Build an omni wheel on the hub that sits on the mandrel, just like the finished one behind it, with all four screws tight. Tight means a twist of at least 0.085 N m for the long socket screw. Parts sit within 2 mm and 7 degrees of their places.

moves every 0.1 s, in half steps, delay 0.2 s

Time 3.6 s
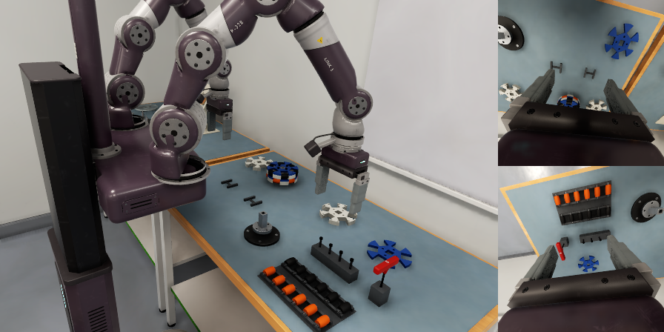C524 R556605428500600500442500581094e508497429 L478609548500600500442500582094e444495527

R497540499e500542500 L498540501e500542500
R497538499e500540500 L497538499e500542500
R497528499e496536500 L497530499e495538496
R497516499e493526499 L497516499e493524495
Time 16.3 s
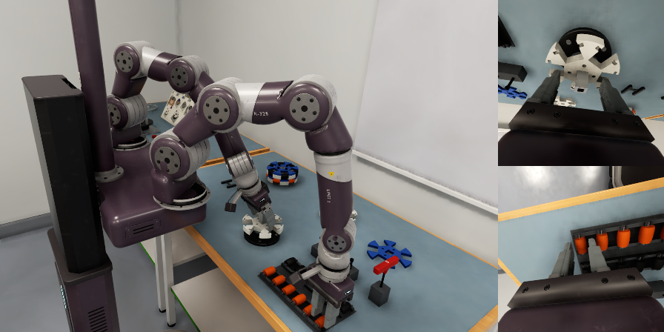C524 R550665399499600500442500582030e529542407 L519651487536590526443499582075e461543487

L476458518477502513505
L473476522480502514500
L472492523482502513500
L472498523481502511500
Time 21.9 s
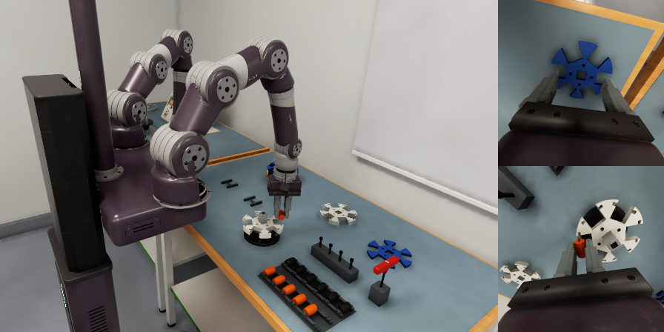C524 R532652488500600500400500492020e511530470 L442660570500600500443500582080e440534567

hold
hold
R501498497
hold
R500498496
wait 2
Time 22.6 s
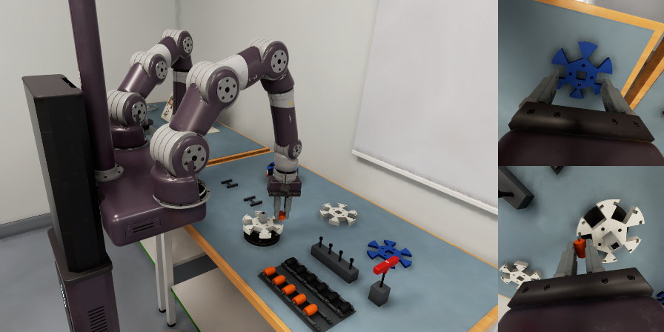C524 R532652488500600500400500492020e511530469 L442660570500600500443500582080e440534567

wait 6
R500506500
R498510501500498500500
R497512499
R499512498
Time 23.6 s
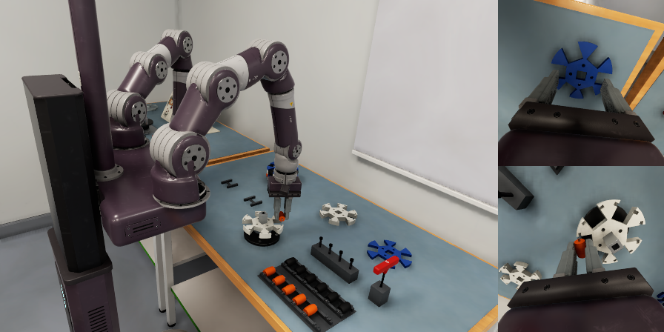C524 R532653488500600500400500491020e512531470 L442660570500600500443500582080e440534567

R499514498
R499514498
R499510498
hold
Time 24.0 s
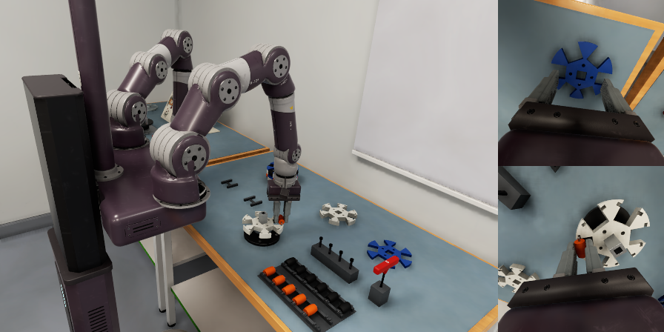C524 R532656488500600500400500491020e513534471 L442660570500600500443500582080e440534567

hold
hold
R499504498
R499512498
hold
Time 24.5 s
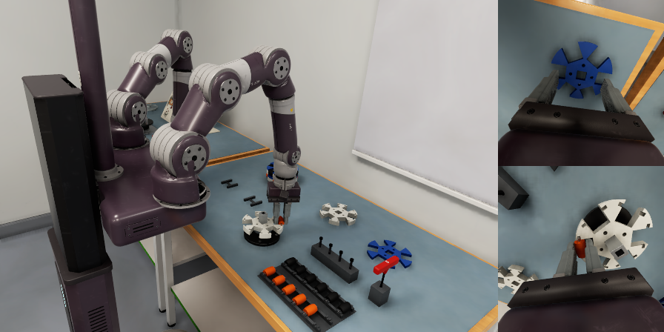C524 R532657488500600500400500491020e513535471 L442660570500600500443500582080e440534567

R501502497502500499510
R501498497502500499503
R499494498
R499474498
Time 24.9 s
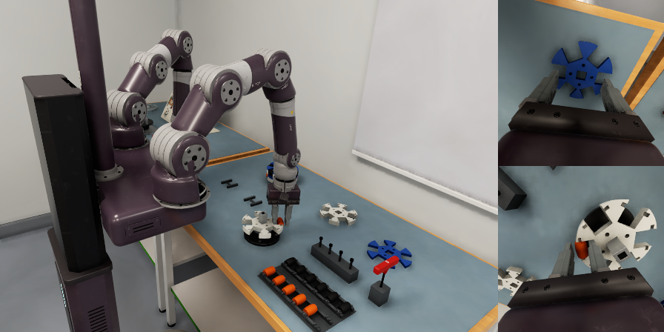C524 R532658488500600500400500491024e514536472 L442660570500600500443500582080e440534567

R499454494500502500507
R502456471500510500500
R508470445500520500500
R514486411498532501500
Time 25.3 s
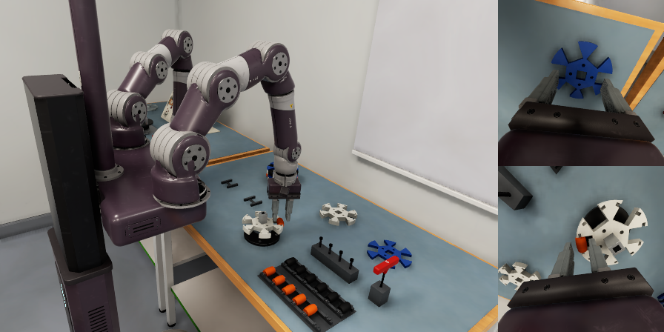C524 R532651486501600500400501494030e512530468 L442660570500600500443500582080e440534567

R517496384498542501500
R517500373500546500500
R516498371500548500500
R516498371498548501500
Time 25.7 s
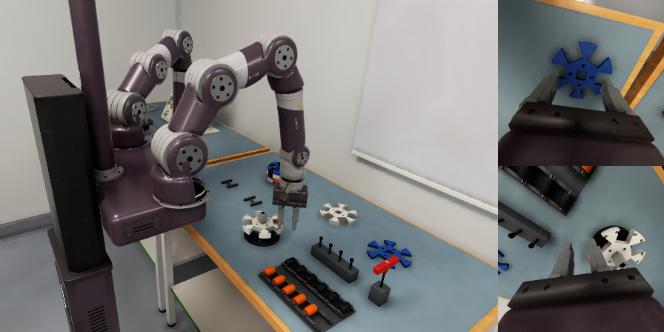C524 R536650464500600501402500521030e516526454 L442660570500600500443500582080e440534567

R516500371498548501500
R518500370497548499500
R518500370497548499500
R518504370497548499500
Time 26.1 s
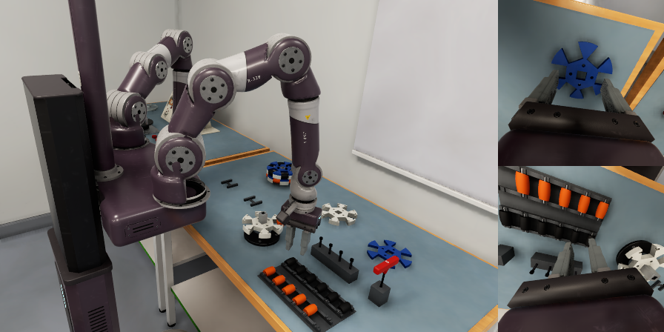C524 R540650437500600501416499554030e521525434 L442660570500600500443500582080e440534567

R517512375497546499500
R513528398497538499500
R509542426497528499500
R504540459
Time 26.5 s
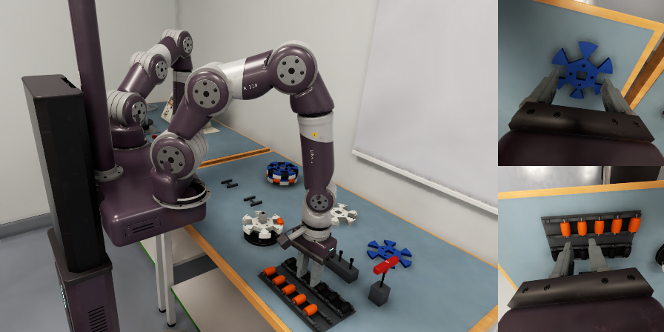C524 R544653412500600501437499578030e523529416 L442660570500600500443500582080e440534567

R501528486497504499500
R499514498
hold
hold
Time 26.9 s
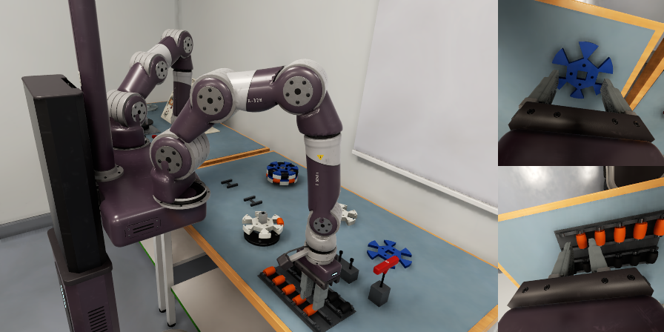C524 R544659407500600500443500582030e526535412 L442660570500600500443500582080e440534567

hold
R499516498
R500532500
R498536501
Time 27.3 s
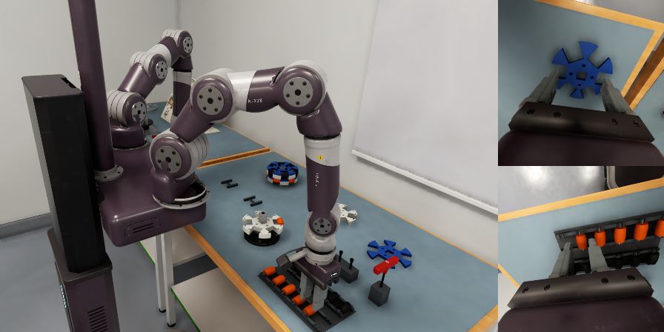C524 R544660407501600500443500582030e526536412 L442660570500600500443500582080e440534567

R497528499500500500500
R497514499
hold
hold
